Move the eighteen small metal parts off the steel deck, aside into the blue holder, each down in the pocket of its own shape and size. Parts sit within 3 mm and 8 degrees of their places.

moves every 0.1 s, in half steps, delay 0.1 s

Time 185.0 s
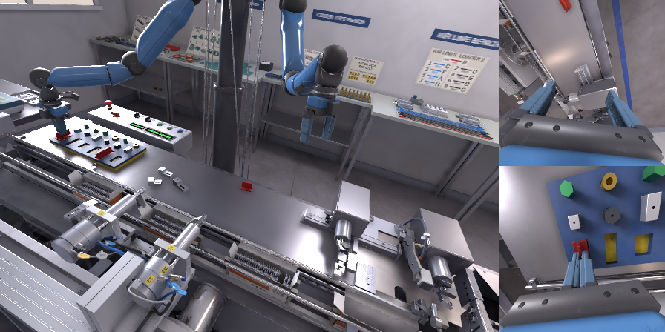C535 R319645480495600508591507460004e391573513 L564588417503598479582510556094e555569499

R499504497
R501504494
R502504495
R501510498494500495500
R497516501485500489500
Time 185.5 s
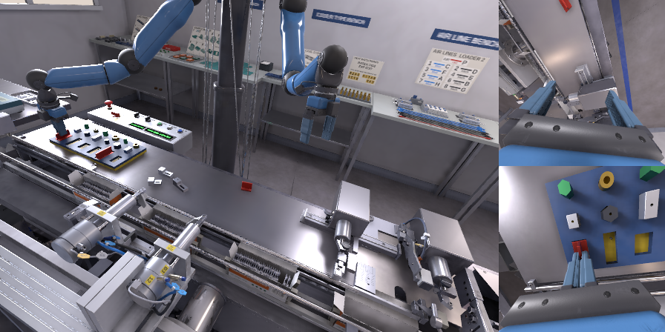C535 R319646479496599511591508459004e389571512 L564588417502598479582510556094e555569499

R499512502489500491500
R499504502
R500502500
hold
R500502500500500500532
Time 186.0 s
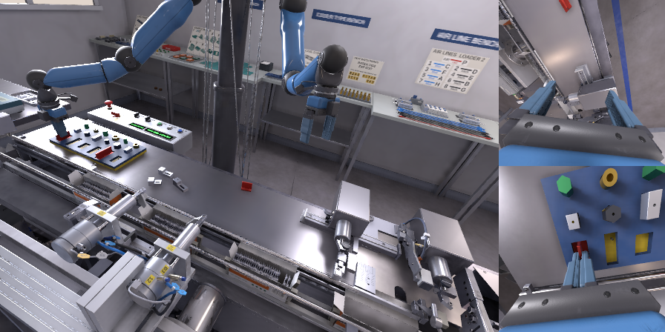C535 R319648480502600504591500459004e387570513 L564588418502598479582510556094e555568499

hold
hold
hold
hold
hold
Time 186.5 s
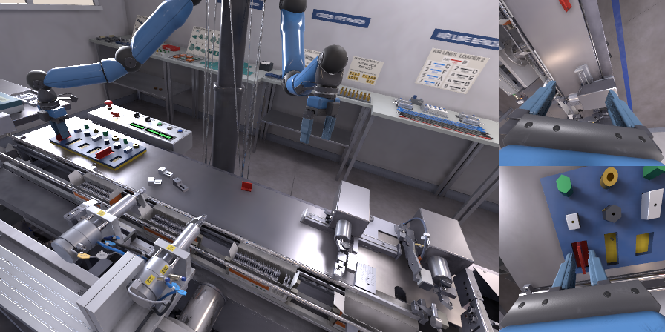C535 R319648480502600504591500459034e387570513 L564588417503598479582510556094e555569499

R502496501
R503482499
R509468495
R533470486500502500500
R562482475500506500500
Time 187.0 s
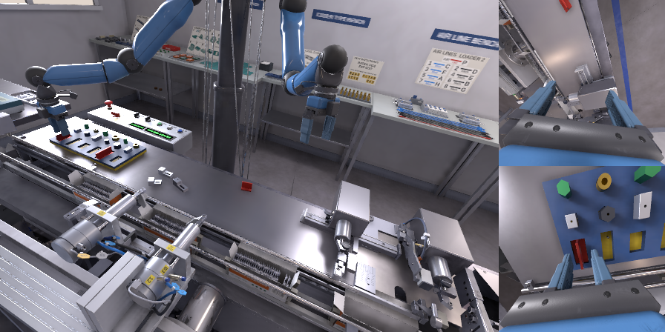C535 R320644479502600504591500459036e388571513 L564587417503598479582510556094e555568499

R583490467500516500500
R594490461499526502500
R593494463499534502500
R587498469499538502500
R583500472500538500500
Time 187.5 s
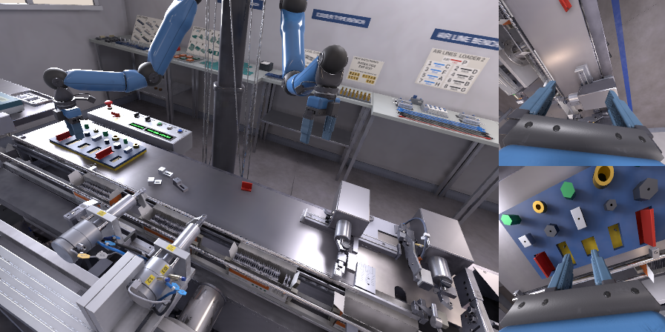C535 R343641469501600503580501440036e405583515 L564588417502598479582510556094e555568499

R581500471500538500500
R579500470500538500500
R579500470499538502500
R580500468499538502500
R580500468500536500500
